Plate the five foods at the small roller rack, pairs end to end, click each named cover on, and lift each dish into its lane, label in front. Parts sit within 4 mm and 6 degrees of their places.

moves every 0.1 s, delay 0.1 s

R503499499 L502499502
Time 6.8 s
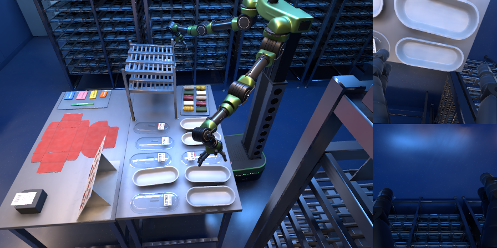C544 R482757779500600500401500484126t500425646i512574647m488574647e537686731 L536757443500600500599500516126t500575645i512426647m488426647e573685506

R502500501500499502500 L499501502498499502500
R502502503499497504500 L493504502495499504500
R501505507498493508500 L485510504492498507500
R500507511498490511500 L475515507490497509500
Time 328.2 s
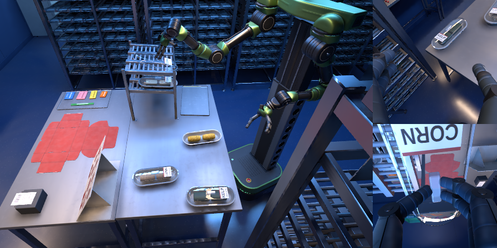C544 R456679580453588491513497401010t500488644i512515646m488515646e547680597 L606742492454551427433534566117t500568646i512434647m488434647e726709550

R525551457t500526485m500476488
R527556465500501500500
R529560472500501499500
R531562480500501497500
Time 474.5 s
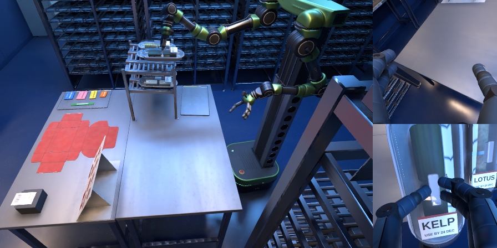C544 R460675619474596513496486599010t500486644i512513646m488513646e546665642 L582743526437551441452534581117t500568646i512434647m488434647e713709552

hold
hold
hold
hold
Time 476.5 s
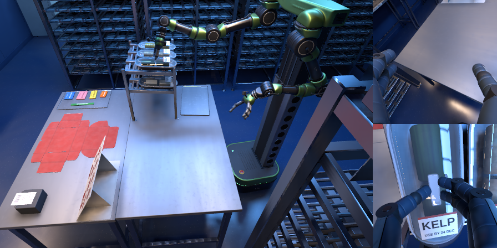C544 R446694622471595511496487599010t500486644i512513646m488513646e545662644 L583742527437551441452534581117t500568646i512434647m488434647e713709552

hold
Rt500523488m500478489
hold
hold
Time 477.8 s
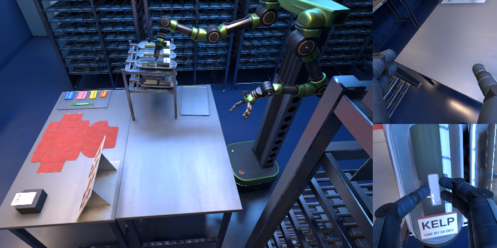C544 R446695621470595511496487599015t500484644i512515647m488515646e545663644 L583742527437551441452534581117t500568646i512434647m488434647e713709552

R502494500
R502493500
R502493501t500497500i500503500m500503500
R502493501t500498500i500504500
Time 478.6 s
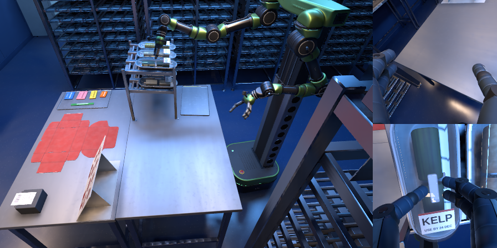C544 R446692621470595511496487599024t500480645i512520646m488520646e545661644 L583742527437551441452534581117t500568646i512434647m488434647e713709552

R502499500i500501500
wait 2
R502491501
R503481501t500495500i500505500m500505500
R508467501500500502500t500486500i500513500m500513500
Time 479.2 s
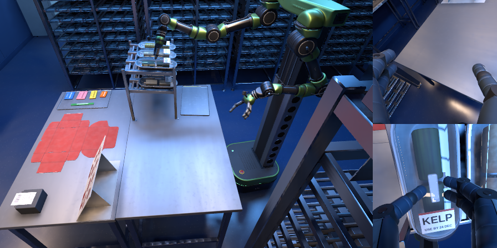C544 R446690621470595511496487599025t500479645i512521646m488521646e544660644 L583742527437551441452534581117t500568646i512434647m488434647e713709552

R517459501500500505500t500479500i500521500m500521500
R530459502499500509500t500477500i500523500m500523500
R541465503499500513500
R550470505499500516500
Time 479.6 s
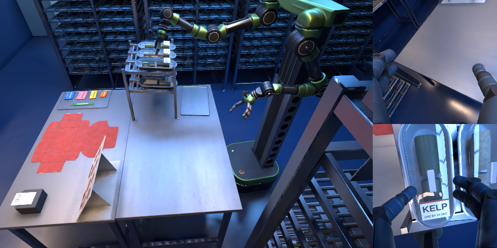C544 R452678622464593511497488599068t500457645i512542647m488542647e547668644 L583742527437551441452534581117t500568646i512434647m488434647e713709552

R554473505499500517500m500504500
R550478505499500515500
R540483503499500511500
R526489502499500507500
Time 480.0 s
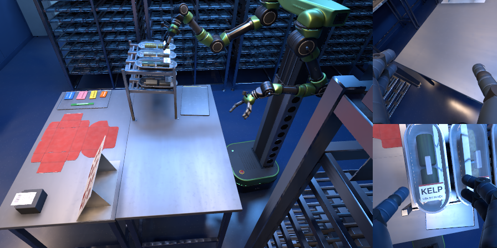C544 R469669623446584509499489599079t500451645i512548646m488548647e555684644 L583742527437551441452534581117t500568646i512434647m488434647e713709552

R514494501
hold
hold
hold
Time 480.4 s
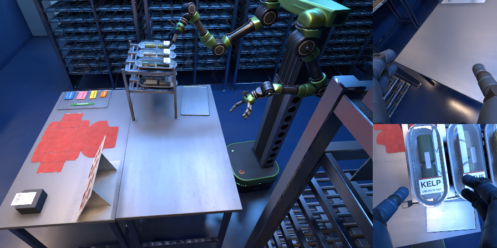C544 R472668623444582509499489599079t500451645i512548646m488548647e557687644 L583742527437551441452534581117t500568646i512434647m488434647e713709552

hold
hold
hold
hold
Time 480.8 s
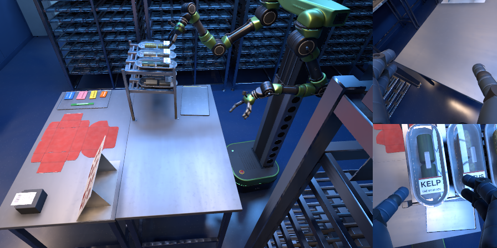C544 R472668623444582509499489599079t500451645i512548646m488548647e557687644 L583742527437551441452534581117t500568646i512434647m488434647e713709552

hold
hold
hold
hold
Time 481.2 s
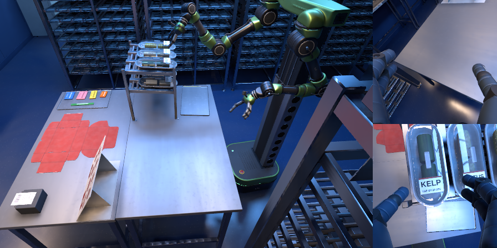C544 R472668623444582509499489599079t500451645i512548646m488548647e557687644 L583742527437551441452534581117t500568646i512434647m488434647e713709552

done
